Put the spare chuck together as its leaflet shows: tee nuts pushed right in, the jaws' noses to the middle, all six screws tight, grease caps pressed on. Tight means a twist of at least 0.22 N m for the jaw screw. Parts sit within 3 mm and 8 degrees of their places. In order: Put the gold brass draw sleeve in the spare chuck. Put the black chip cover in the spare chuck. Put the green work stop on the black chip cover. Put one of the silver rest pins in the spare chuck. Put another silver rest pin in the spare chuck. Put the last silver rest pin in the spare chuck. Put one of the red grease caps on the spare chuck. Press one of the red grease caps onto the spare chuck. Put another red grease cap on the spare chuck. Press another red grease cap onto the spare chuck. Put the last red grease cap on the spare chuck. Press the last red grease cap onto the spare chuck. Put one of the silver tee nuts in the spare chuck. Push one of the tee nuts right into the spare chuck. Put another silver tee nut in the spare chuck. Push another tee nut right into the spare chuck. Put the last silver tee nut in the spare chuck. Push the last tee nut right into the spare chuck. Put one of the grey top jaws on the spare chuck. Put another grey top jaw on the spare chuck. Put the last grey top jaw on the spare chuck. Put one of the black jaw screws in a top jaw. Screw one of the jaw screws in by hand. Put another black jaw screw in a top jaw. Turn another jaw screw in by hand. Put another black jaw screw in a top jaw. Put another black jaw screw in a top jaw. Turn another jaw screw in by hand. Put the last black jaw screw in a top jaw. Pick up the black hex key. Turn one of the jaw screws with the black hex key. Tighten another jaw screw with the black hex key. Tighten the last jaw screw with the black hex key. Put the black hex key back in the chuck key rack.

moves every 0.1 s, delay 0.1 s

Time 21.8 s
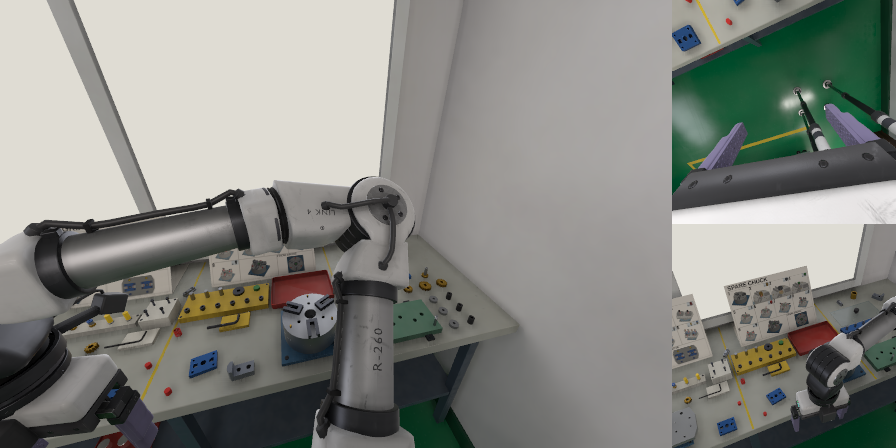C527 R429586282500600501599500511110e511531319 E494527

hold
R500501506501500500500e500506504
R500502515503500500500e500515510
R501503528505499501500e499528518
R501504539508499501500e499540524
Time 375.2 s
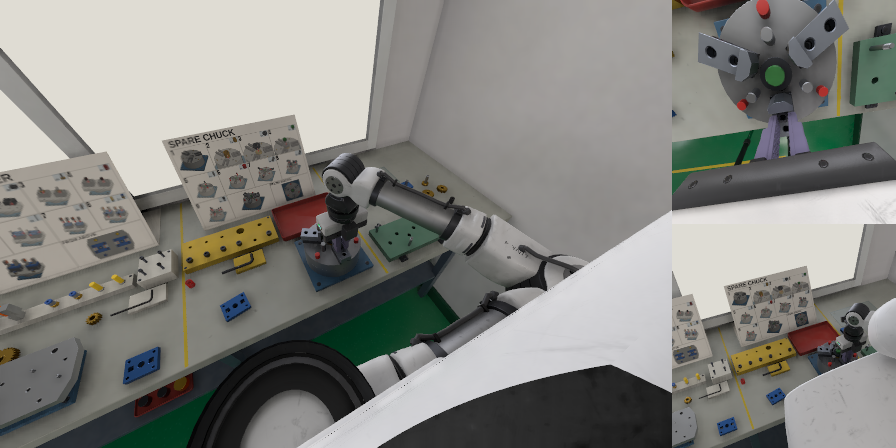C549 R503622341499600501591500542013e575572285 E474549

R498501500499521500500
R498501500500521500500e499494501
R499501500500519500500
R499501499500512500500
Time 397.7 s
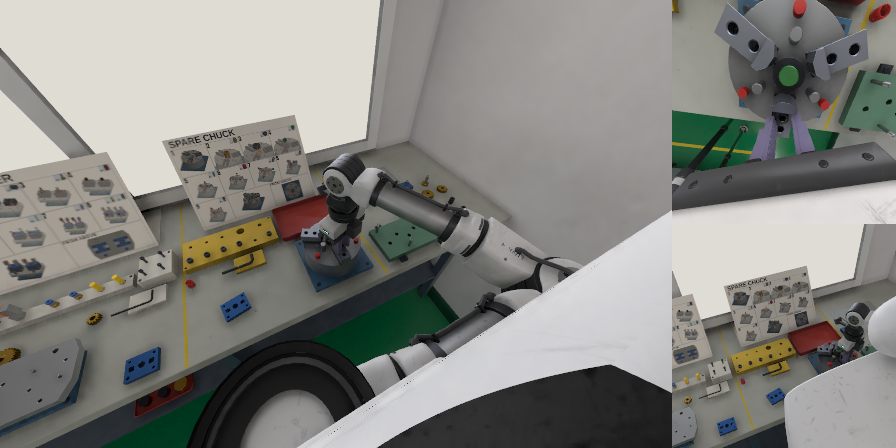C549 R503622341499600500567500574016e575575285 E474549

hold
R500500500500507500500
R499500500500515500500
R499500499500520500500
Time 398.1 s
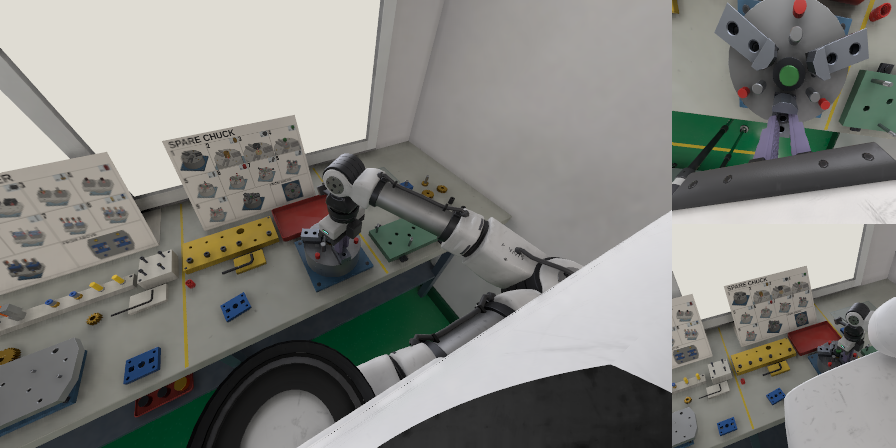C549 R503622341499600500571500570015e575574285 E474549

R499500499500521500500
R499500499500521500500
R499500499500520500500e500495500
R499500499500520500500
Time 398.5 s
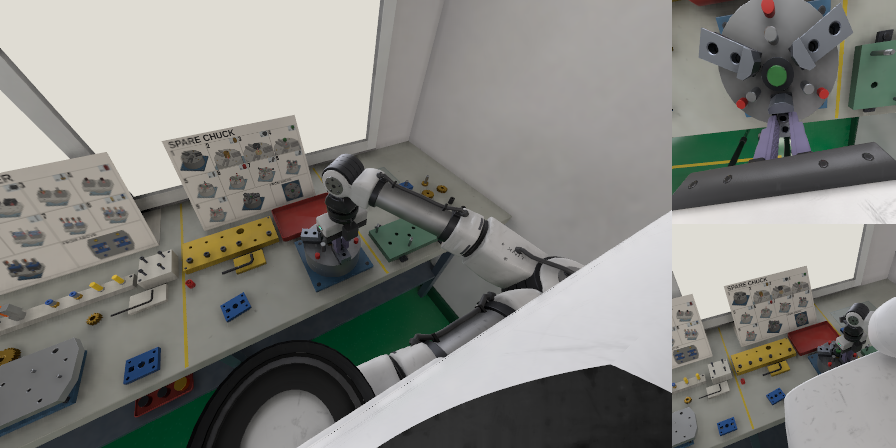C549 R503623341500600501591500542015e574574285 E474549

R498500499500520500500
R498500499500520501500
R498500500500519501500e500496500
R498500500500513500500
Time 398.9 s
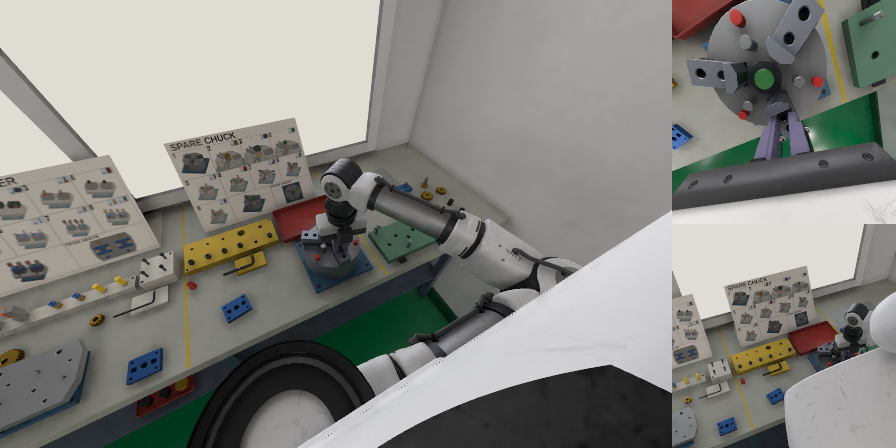C549 R503626340500600501599500515014e574575285 E474549

R499500500500506500500
hold
hold
R499500500500500501514
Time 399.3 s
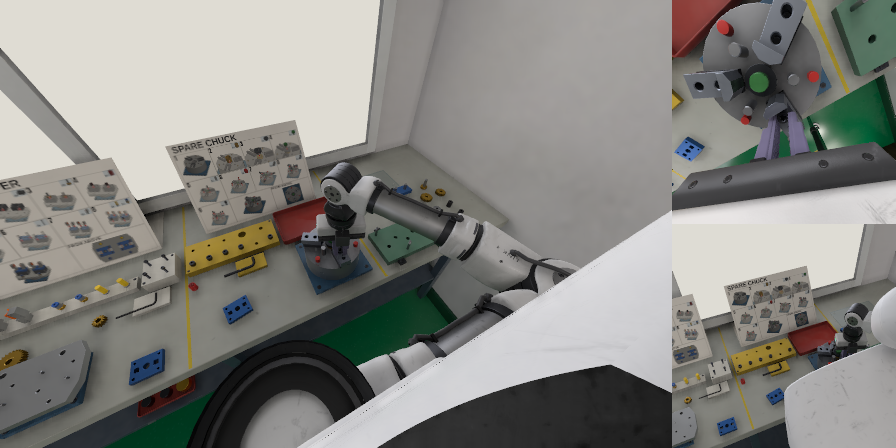C549 R503627340500600501600500509013e574576285 E474549

R499500500500500501508
hold
hold
hold
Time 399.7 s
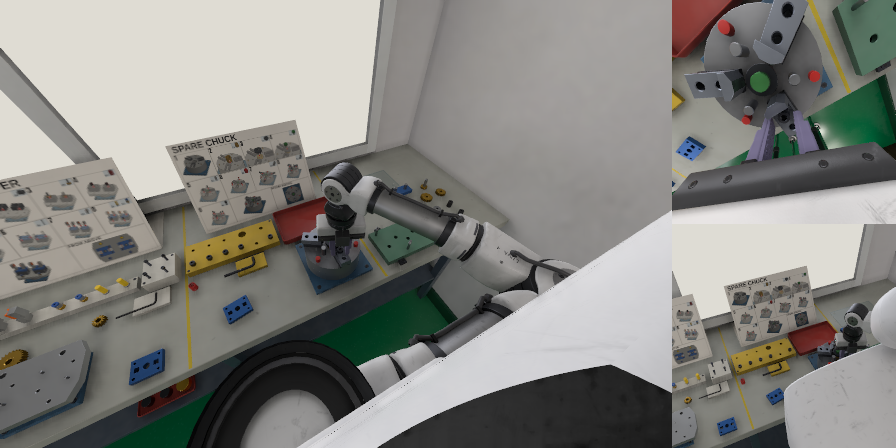C549 R502627340499600501600501509022e575576285 E474549

hold
hold
R500500500500493500500
R501500500500485499500
R501500500500481499500
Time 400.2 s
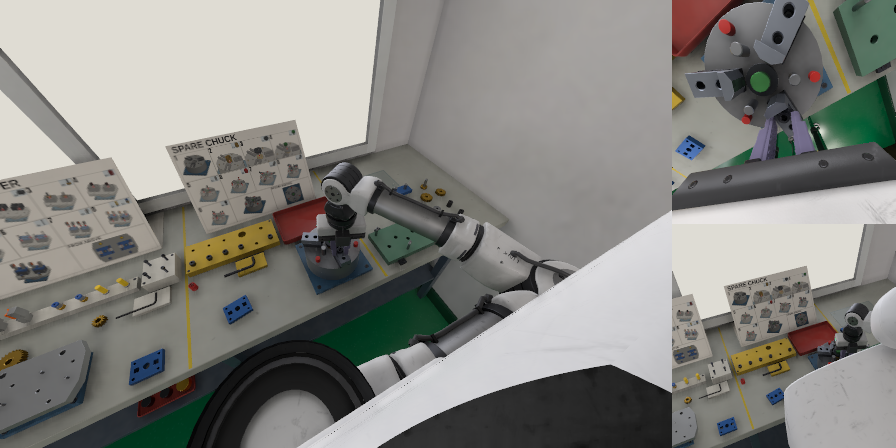C549 R502627340499600501599501516021e575577285 E474549

R501500501500480500500
R501500501500479500500
R502500501500479500500
R501500500500480500500
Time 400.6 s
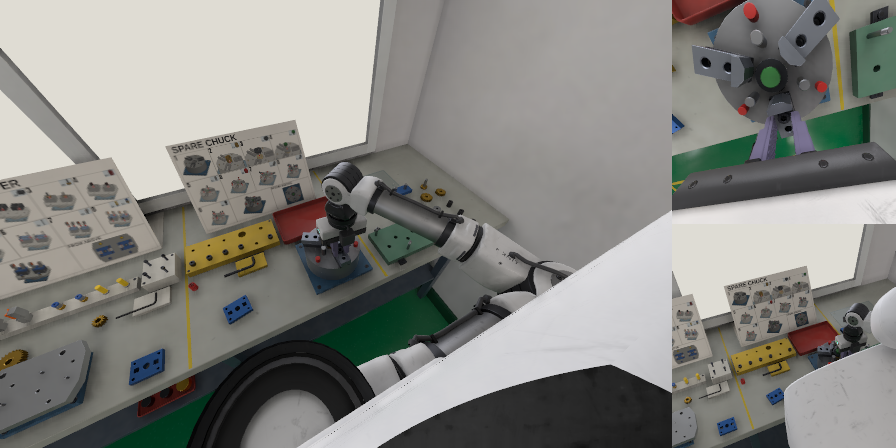C549 R503627341499600501590500544021e575578285 E474549

R501500500500480500500
R501500501500480500500
R501500501500481500500
R501500501500487500500
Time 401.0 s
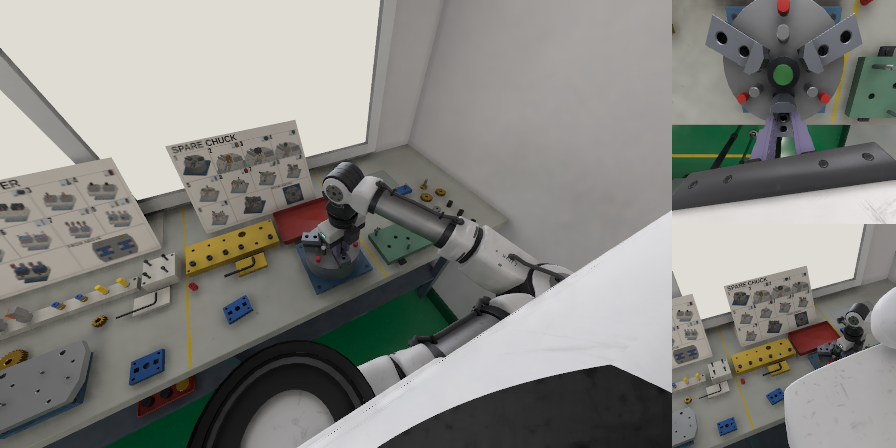C549 R503627341499600501573500568021e575579285 E474549

R500500500500494500500
hold
R500500500500500500479
R500500500
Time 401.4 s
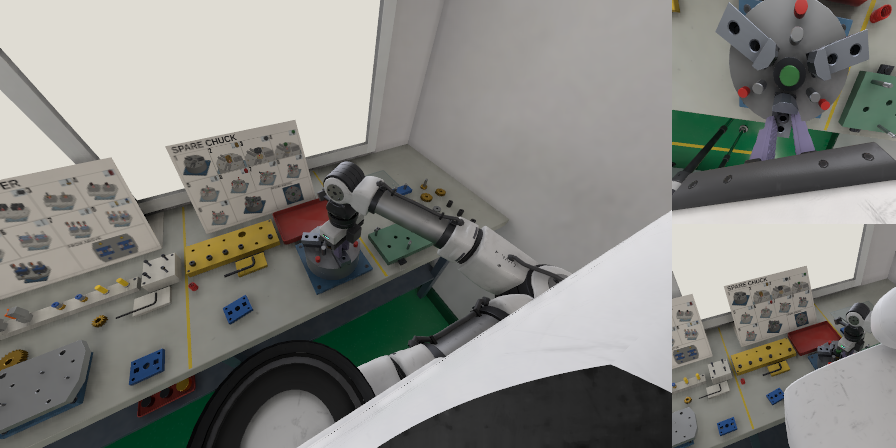C549 R503627341499600501567500574021e575579285 E474549

hold
hold
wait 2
R500500500500501500500
R500500500500507500500
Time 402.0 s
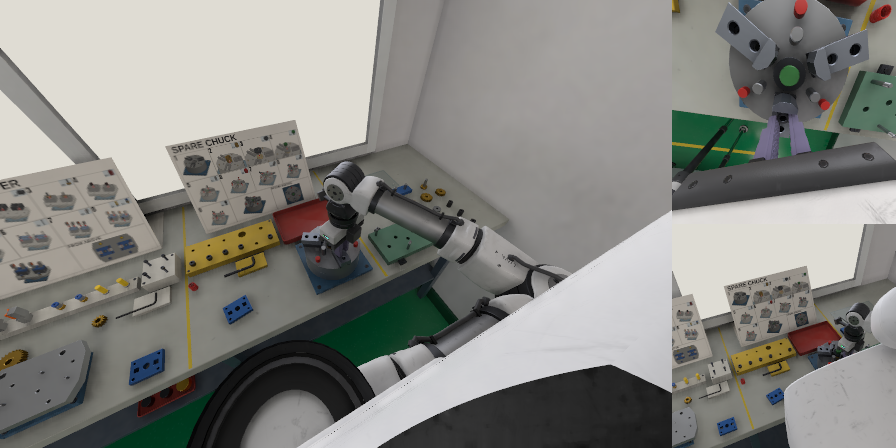C549 R503627341499600501567500574015e575579285 E474549

R499500499500515500500
R499500499500520500500
R499500499500521500500
R499500499499521500500
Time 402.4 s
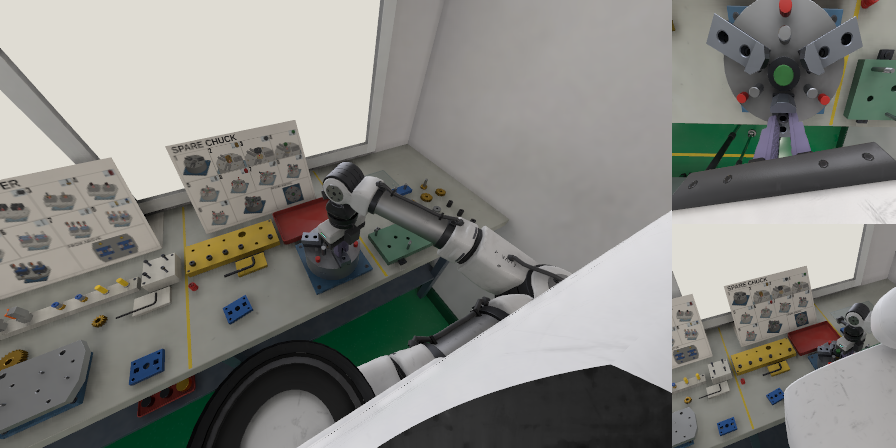C549 R503627341499600501581500559016e574579285 E474549

R499500499499521500500
R499500500500520500500
R499500500500520500500
R498500500500520500500
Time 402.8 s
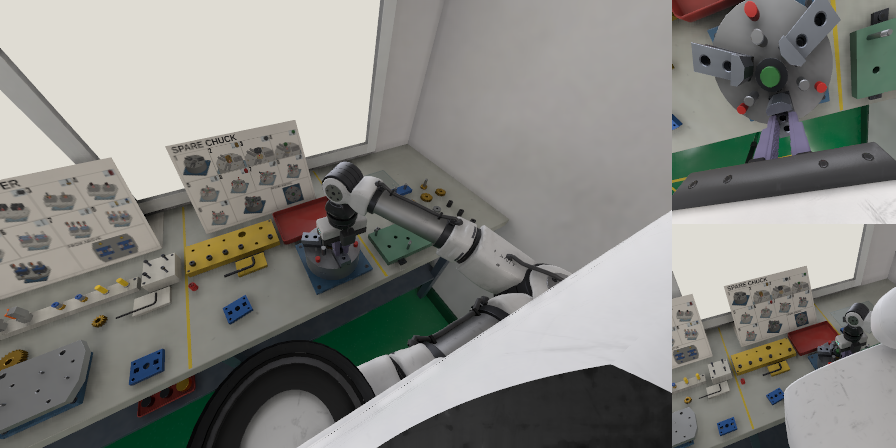C549 R503627341500600501595500532015e574579286 E474549

R498500500500519500500
R499500499500513500500
hold
hold
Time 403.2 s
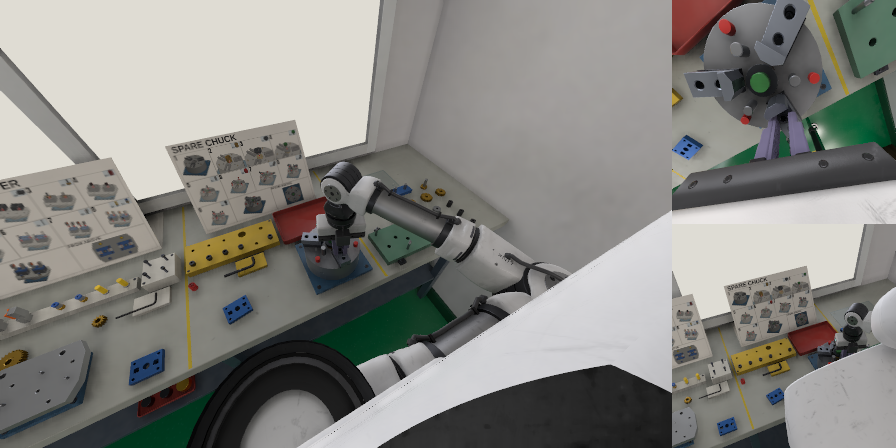C549 R503627341500600501600500510014e574580286 E474549

R499500499500500501515
R499500499500500501508
hold
hold
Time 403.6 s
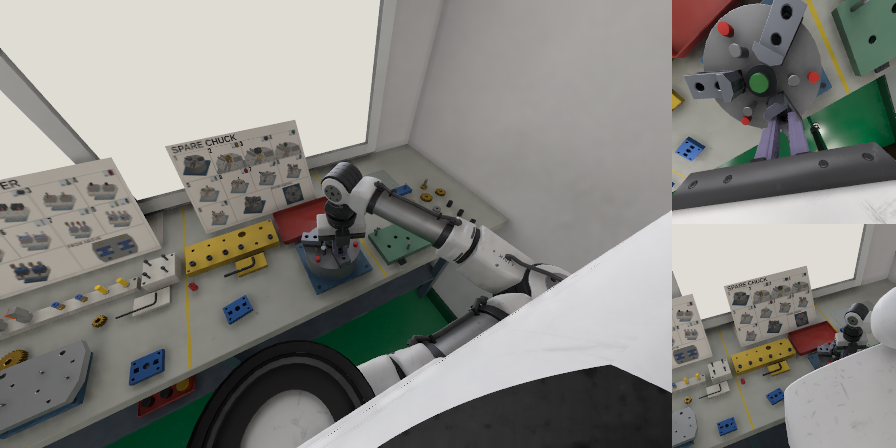C549 R503627341500600501600500509015e574580286 E474549

hold
R501500501500493500500
R501500501500485500500
R501500500500481500500
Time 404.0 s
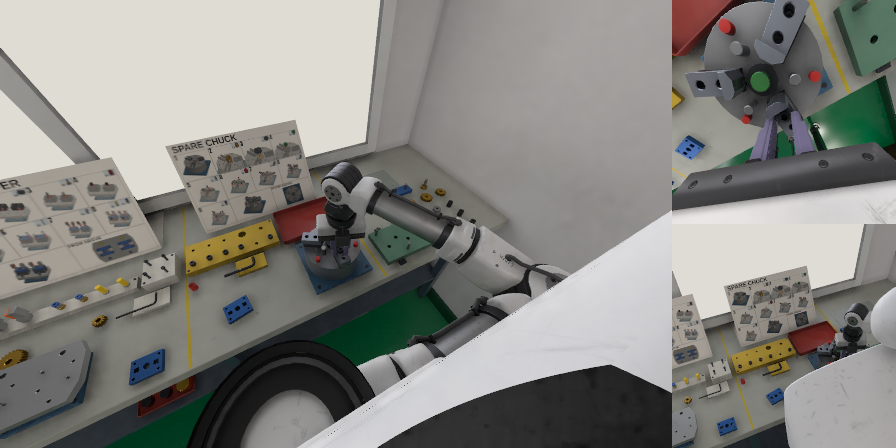C549 R503627341499600501599501516021e574580286 E474549

R501500500500480500500
R501500500500480500500
R501500501500480500500
R501500501500480500500
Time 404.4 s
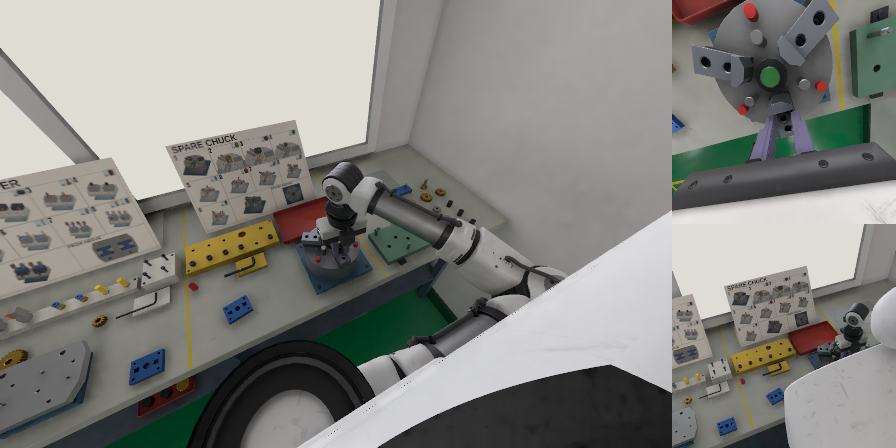C549 R503627340499600501590501544021e574581285 E474549

R501500501500479500500
R501500500500479500500
R501499500500480500500
R501499500500487500500
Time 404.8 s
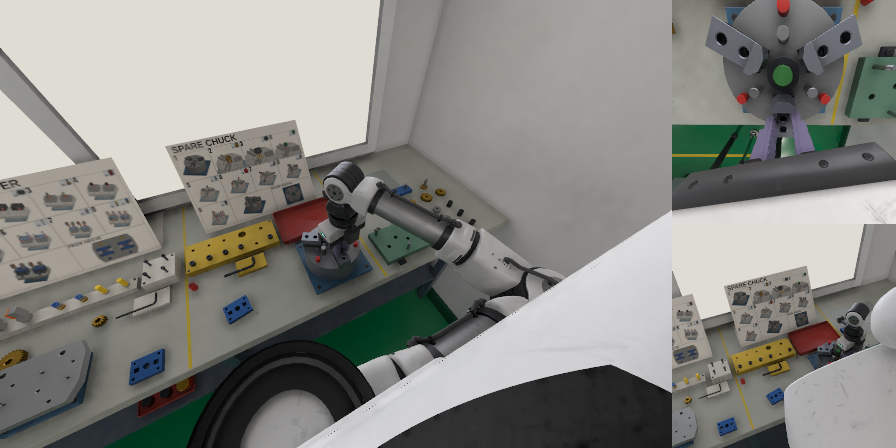C549 R503627341499600500573501569021e574582285 E474549

R500500501
hold
R500500500500500500479
hold
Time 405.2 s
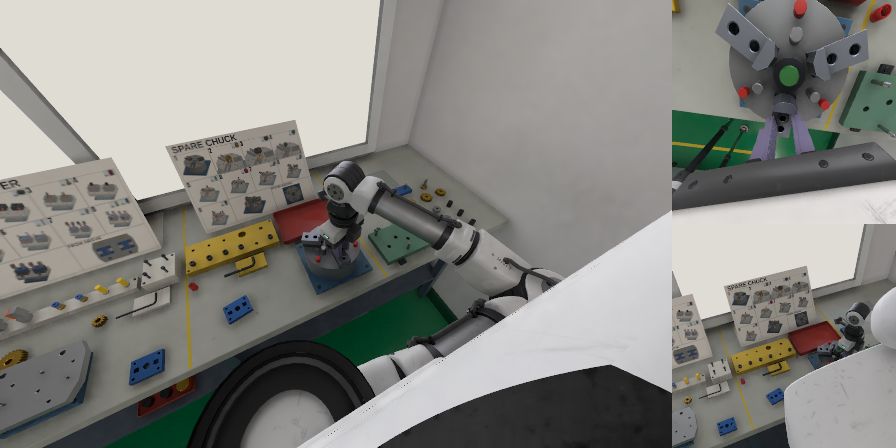C549 R503627341499600500567501574021e574582285 E474549

hold
hold
hold
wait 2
R499500500500507499500
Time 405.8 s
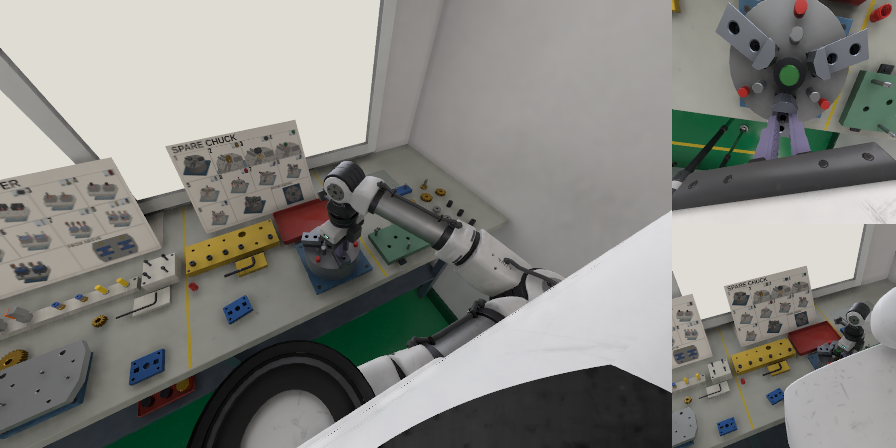C549 R503627341499600500567501574015e574582285 E474549

R499500500500515499500
R499500499500520500500
R499500499500521501500
R499500499500521500500
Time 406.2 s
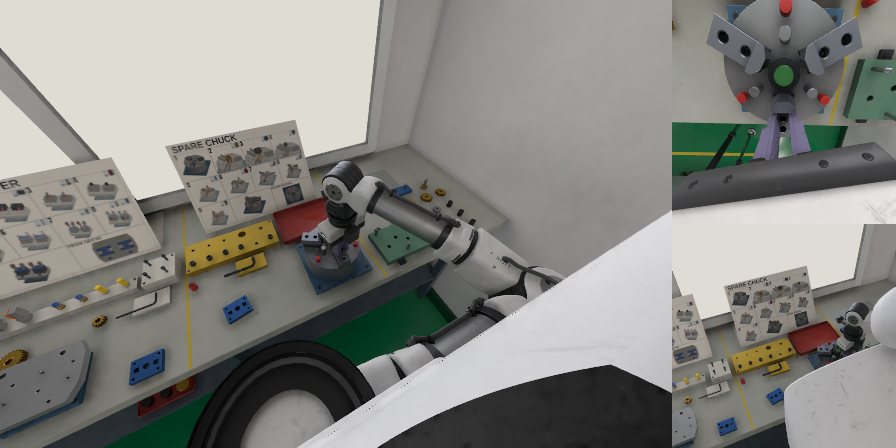C549 R503627341499600500581500559016e574583286 E474549

R499500499500521500500
R499500499500520500500
R498500499500520500500
R498500500500520500500
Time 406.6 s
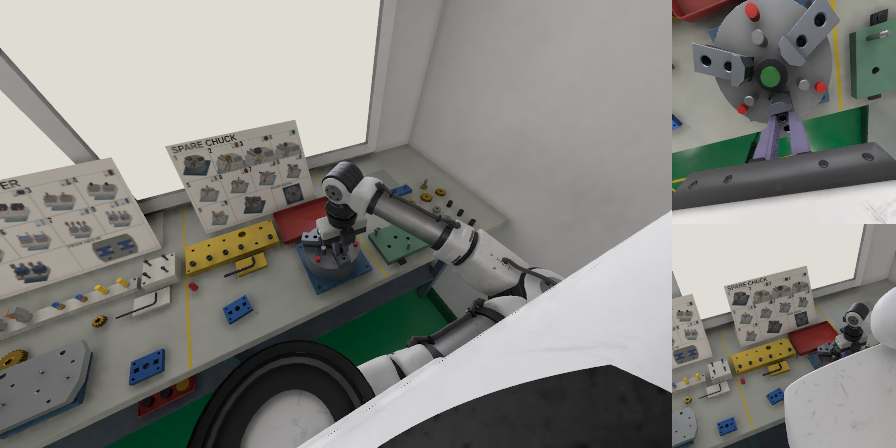C549 R503627340500600501595500532015e574583286 E474549

R498500500500519501500
R499500499500513501500
R499500499
hold
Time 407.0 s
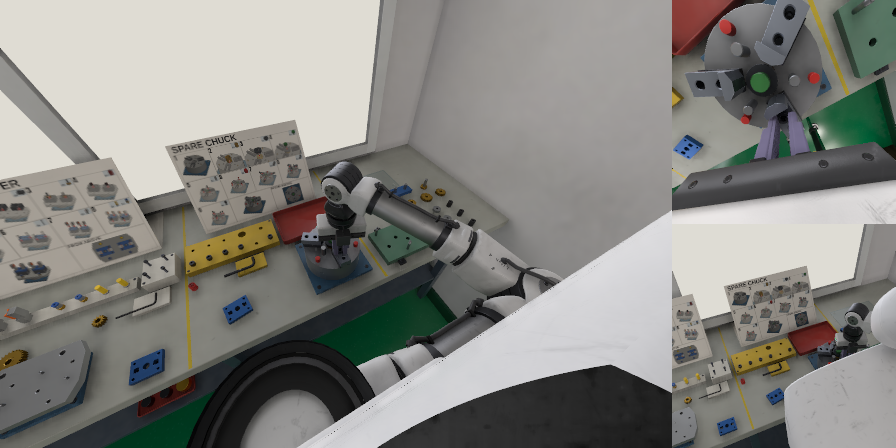C549 R503627341500600501600500510014e574583286 E474549

hold
R499500499499500500514
R499500499499500500508
hold
hold
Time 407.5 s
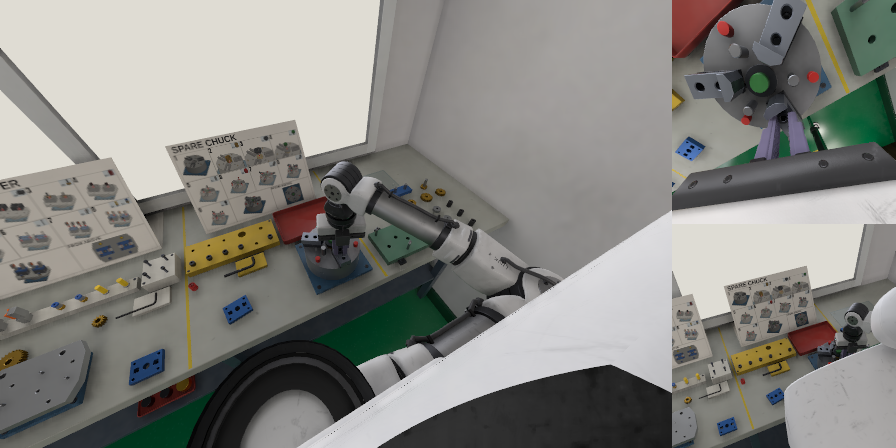C549 R503627341500600501600500509013e574583286 E474549

hold
R500500500500500500500
R501500501500497500500
R501500501500490500500
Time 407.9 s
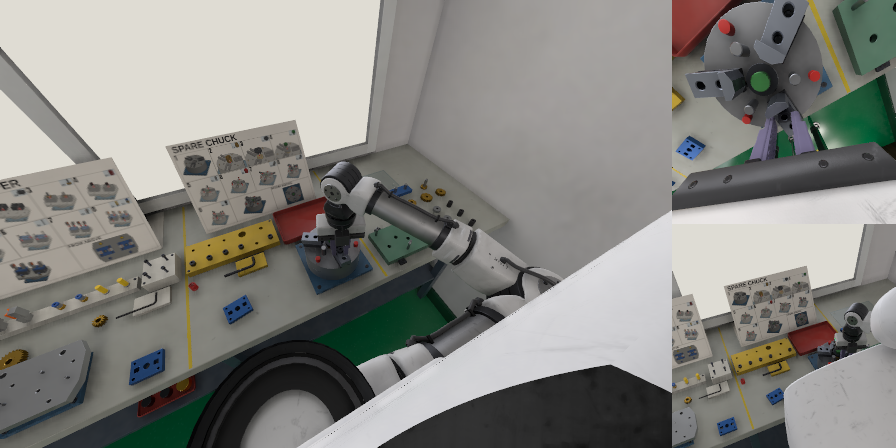C549 R502627340500600501599500511021e574583286 E474549

R501500501500483500500
R501500501500480500500
R501500500500480500500
R501500500500480500500
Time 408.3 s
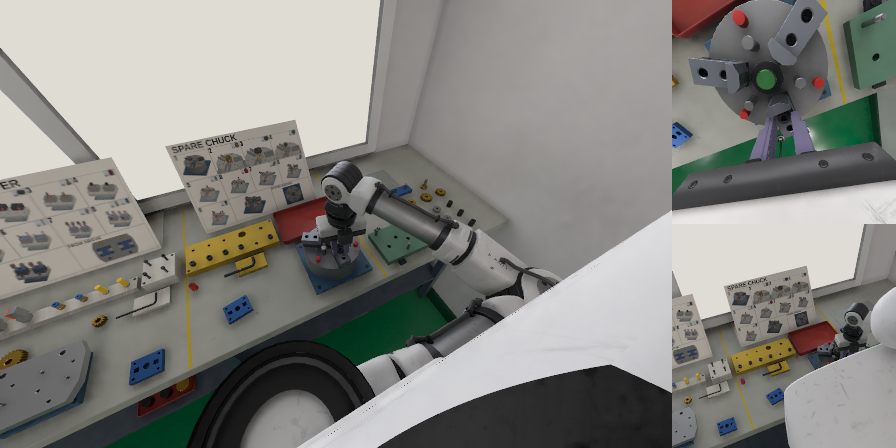C549 R503627341499600500594500533021e574584286 E474549

R501500500500483500500
R501500501500491500500
hold
R500500500
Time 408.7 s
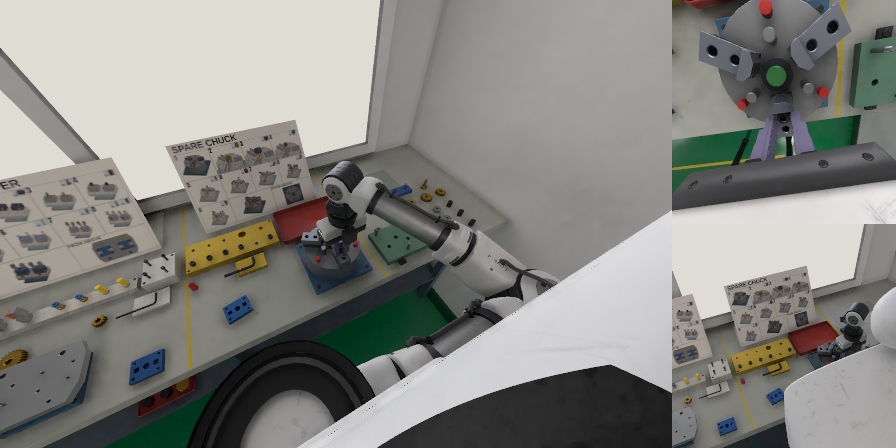C549 R503627341499600500586500551021e574585286 E474549

R500500500500500500479
hold
hold
hold
hold
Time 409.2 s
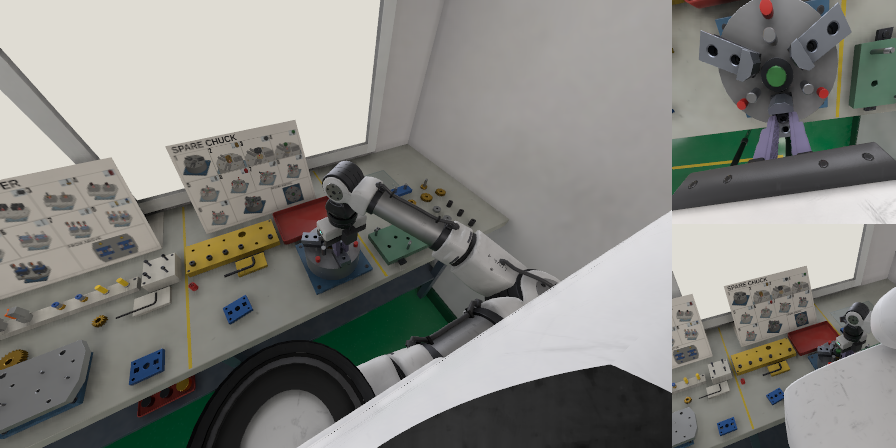C549 R503627341499600500586501551015e574585286 E474549

hold
R500500500500501500500
R500501500500504500500
R499501500500506500500
R499501500500507500500
R499500500500507500500
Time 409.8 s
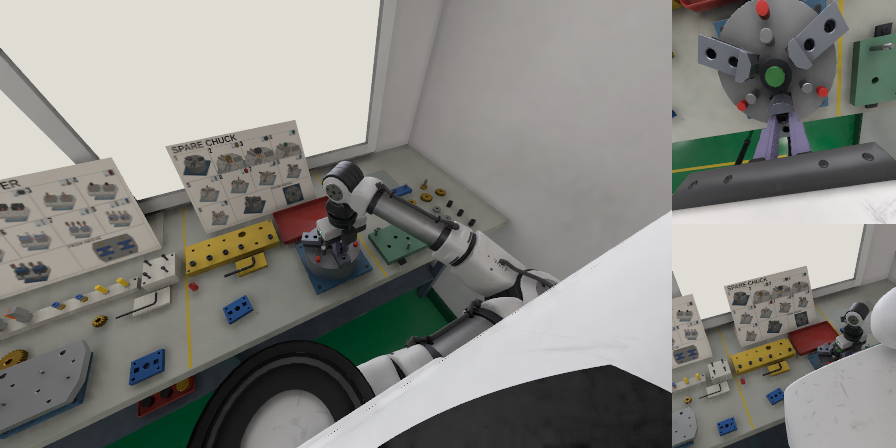C549 R503627341499600500589500546015e574585286 E474549

R500500499500506500500
R500500499500505500500
R500500499500504500500
R500500499500503500500
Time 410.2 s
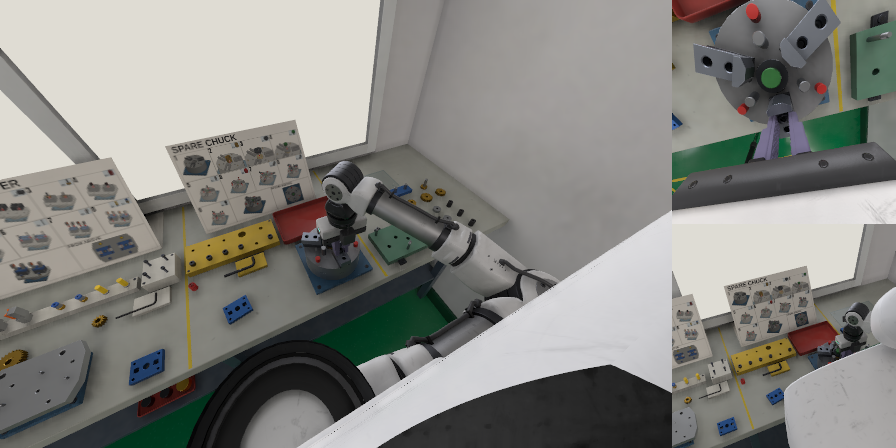C549 R503627341499600501593500538015e574585286 E474549

hold
R500500500500501500500
R500501500500501500500
R499501500500502500500
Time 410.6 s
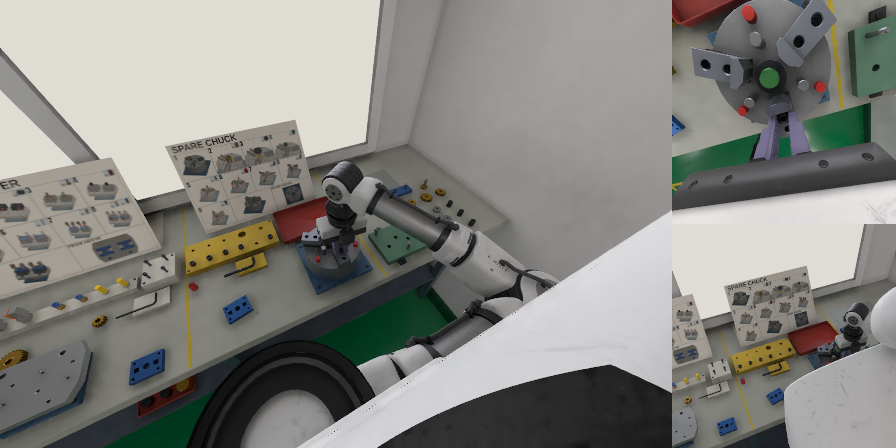C549 R503627341499600501594500535015e574585286 E474549

hold
hold
R500500499500501500500
hold
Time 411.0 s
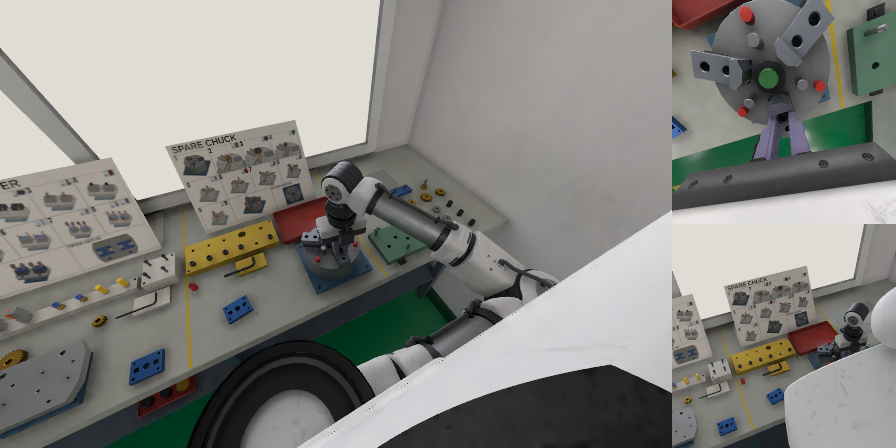C549 R503627341500600501594500534015e574585286 E474549

hold
R499500500499500500500
hold
R499500500500501500500
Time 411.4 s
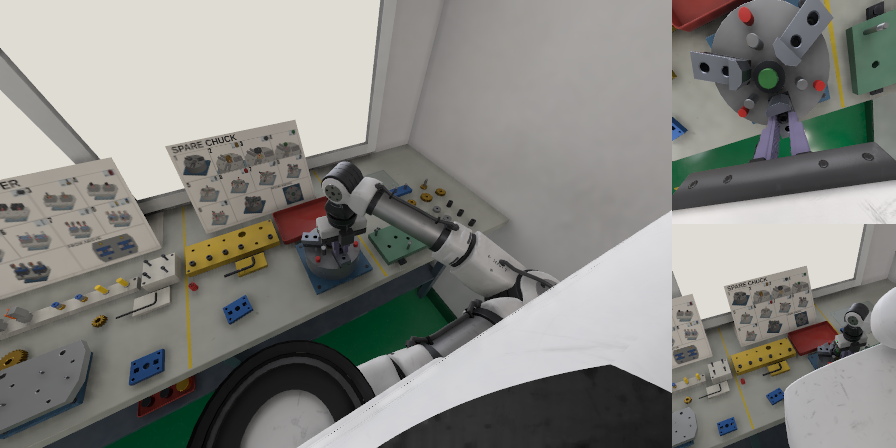C549 R503627341500600501595500532015e573585287 E474549

hold
R499500499500501501500
hold
hold
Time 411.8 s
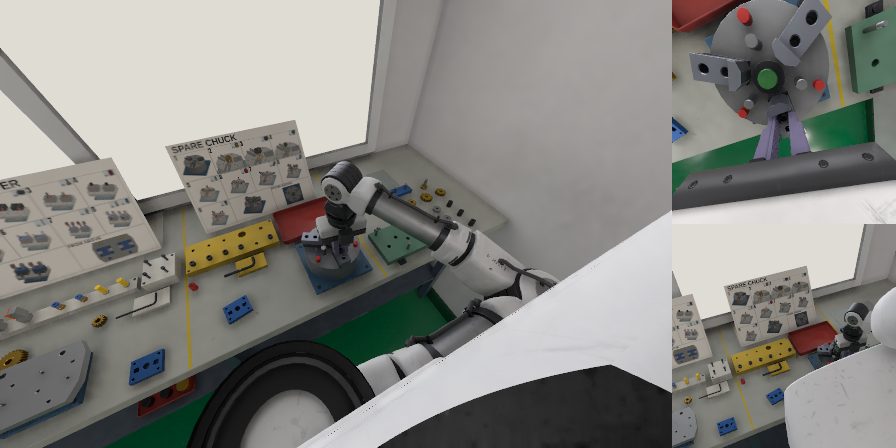C549 R503627341500600501595500531015e574585286 E474549

R499500500500500500500
hold
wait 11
R499499499
R499497499
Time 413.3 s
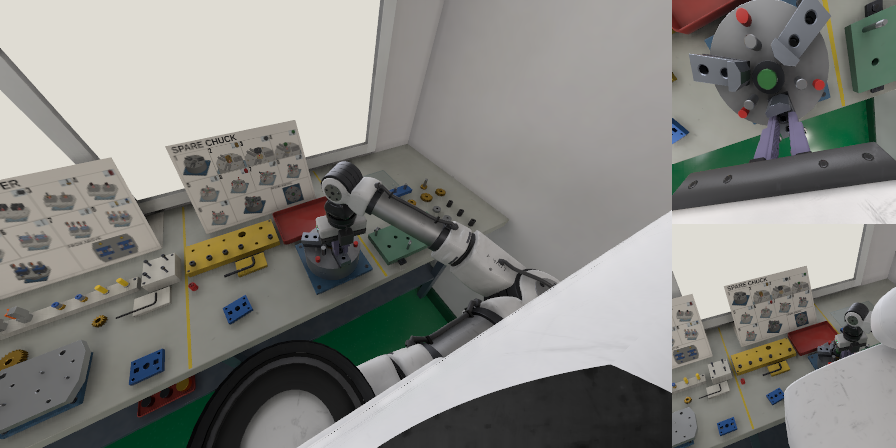C549 R503627341500600501595500530014e574585286 E474549

R499495499
R499493499
R499491499
R499490499
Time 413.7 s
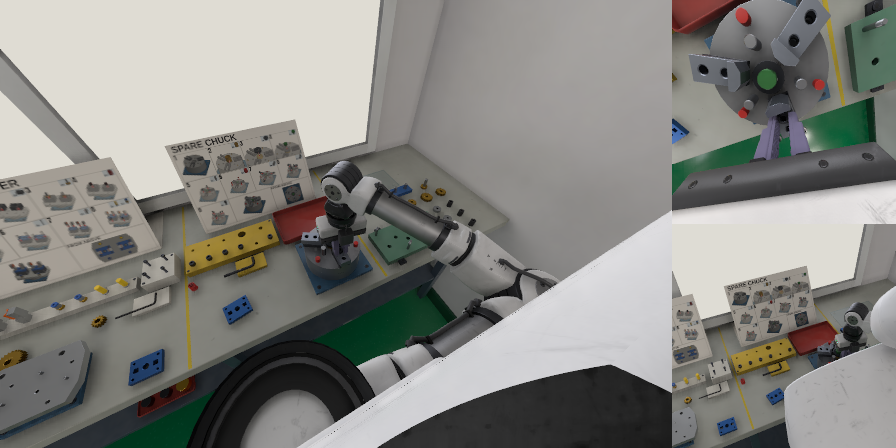C549 R503626340500600500595500530015e574584286 E474549

hold
hold
hold
R500500501
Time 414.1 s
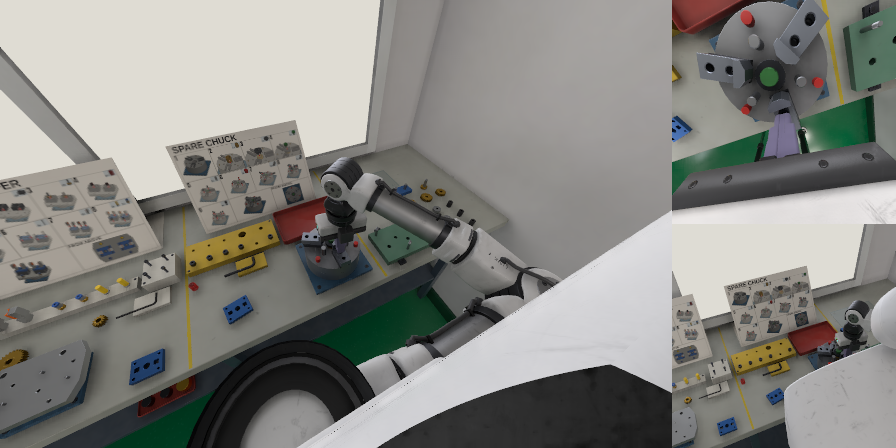C549 R503624341500600501595500531000e574584287 E474549

hold
hold
hold
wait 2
R499491500500501500514
